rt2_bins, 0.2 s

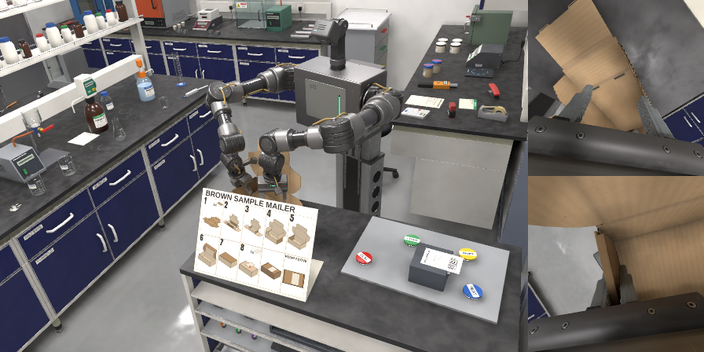R 471 -156 916, -35 -6 -94, 1 100 -6, 12. L 520 67 991, -8 -15 -99, 73 -68 4, 70. Base. Camera 1415 1117 1995, -53 -65 -54, -73 68 -9

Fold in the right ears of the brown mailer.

0 128 128 128 128 128 128 234 132 138 128 120 136 153 92 128 128 128
